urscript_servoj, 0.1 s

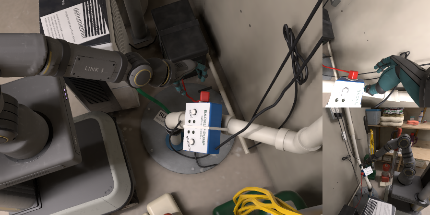R joints 9 16 6 120 -32 -2 1, 534 -16 672, 21 -28 -94, 92 38 9, 50, tips 13 8 104, 18 72 106, 4 69 105. Torso joints 280. Camera 414 -348 1455, 3 35 -94, 95 -30 -9
servoj([0.1503, 0.2757, 0.1096, 2.1031, -0.5548, -0.0402, 0.0100])
rq_move(97)
set_thumb([0.013, 0.008, 0.104])
set_index([0.018, 0.072, 0.106])
set_middle([0.004, 0.069, 0.105])
set_torso([0.280])

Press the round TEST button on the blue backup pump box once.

servoj([0.3108, 0.3524, 0.1055, 2.2548, -0.8420, -0.3567, -0.0432])
rq_move(108)
set_thumb([0.013, 0.009, 0.104])
set_index([0.018, 0.071, 0.106])
set_middle([0.003, 0.068, 0.105])
